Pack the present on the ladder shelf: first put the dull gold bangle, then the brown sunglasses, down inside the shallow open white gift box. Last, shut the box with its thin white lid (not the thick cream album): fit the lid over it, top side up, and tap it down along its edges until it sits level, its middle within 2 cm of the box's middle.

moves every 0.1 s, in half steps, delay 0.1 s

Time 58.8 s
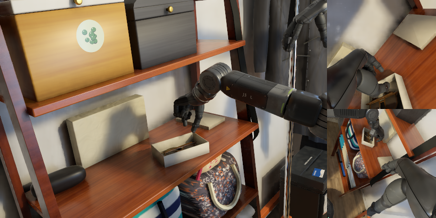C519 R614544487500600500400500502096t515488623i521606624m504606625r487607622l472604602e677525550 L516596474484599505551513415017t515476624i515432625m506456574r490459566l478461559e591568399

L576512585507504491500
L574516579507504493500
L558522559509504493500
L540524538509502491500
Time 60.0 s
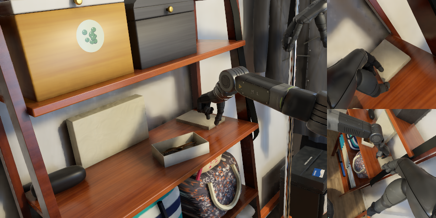C519 R614544487500600500400500502096t515488623i521606624m504606625r487607622l472604602e677525550 L537603497493599514550516415017t516475624i515431625m506456574r490459566l478461559e591568403

Lt546448468i508437477m496421544r494453553l492479541
Lt520441457i509455478m498401515r493408533l483436537
Lt493451461i508477484m500418482r494408502l481422513
Lt490473478i505493493l488439486
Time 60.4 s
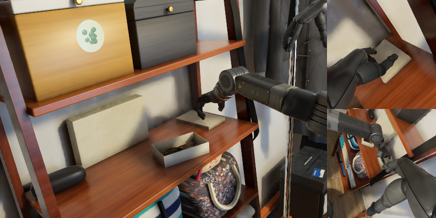C519 R614544487500600500400500502096t515488623i521606624m504606625r487607622l472604602e677525550 L536603497493599514550516415033t571425596i521368608m503386626r485416621l472440601e591568403

Lt495492494i503499499m501489490l497474485
Lt499505507i502507506m501523515r501507504l500494495
Lt492512515i502516513m501581518r503554517l502518512
Lt481517517i503521514m501607479r506595491l511563512
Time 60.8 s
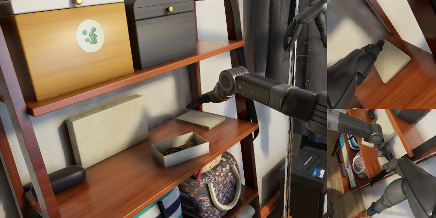C519 R614544487500600500400500502096t515488623i521606624m504606625r487607622l472604602e677525550 L536603497493599514550516415027t562400577i526363604m504353609r483363605l460379588e591568403

Lt472517513i502521513m501581442r506586452l517580478
Lt476509504i501513507r503547444l514559454
Lt485505501i500507503l509521456
Lt494506496i500503501m500499493r501500490
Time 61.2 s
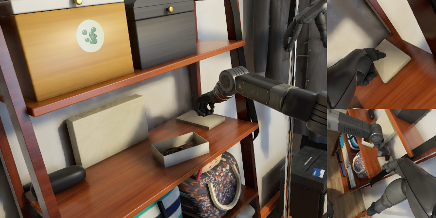C519 R614544487500600500400500502096t515488623i521606624m504606625r487607622l472604602e677525550 L536603497493599514550516415000t539414599i529387620m505461571r489463573l476462575e591568403

Lt503507498r500499494
L502504496500502500500t502504500r500499495l500499498
L503518494t500503500r500499496
L503528494t500502500
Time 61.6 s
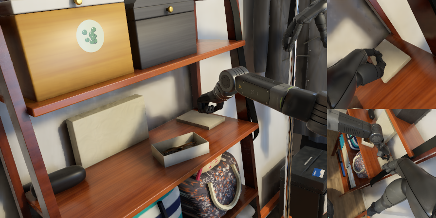C519 R614544487500600500400500502096t515488623i521606624m504606625r487607622l472604602e677525550 L537603497493599514549516414000t533420594i529390621m505460564r490463560l478463555e591568403

L504528498t499501500
L502518500
L502508500
hold
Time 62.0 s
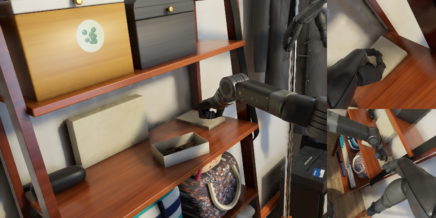C519 R614544487500600500400500502096t515488623i521606624m504606625r487607622l472604602e677525550 L537609497493599514549516414000t533422594i529390621m505460564r490462559l478462554e590571402

hold
hold
L500500498
L500504498
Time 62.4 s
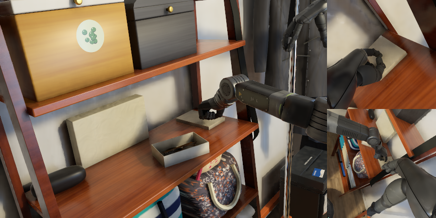C519 R614544487500600500400500502096t515488623i521606624m504606625r487607622l472604602e677525550 L537609497493599514549516414000t532422594i529390621m505460564r490462559l478462554e590571402

L500508498
L500510496
L500510496
hold
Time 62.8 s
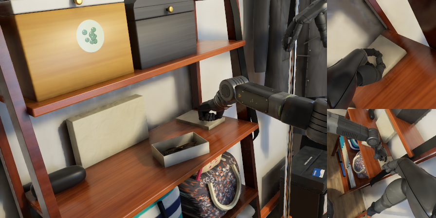C519 R614544487500600500400500502096t515488623i521606624m504606625r487607622l472604602e677525550 L537610497493599514549516414000t532422594i529390621m505460564r490462559l478462554e590572401

L502496498
Li499502501
Li499503501
hold
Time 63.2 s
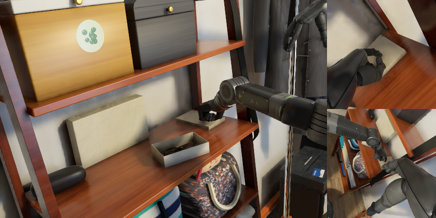C519 R614544487500600500400500502096t515488623i521606624m504606625r487607622l472604602e677525550 L537610497493599515549516414000t532422594i529389621m505460564r490462559l478462554e590572401

hold
hold
L503498492
L508500483500502500500
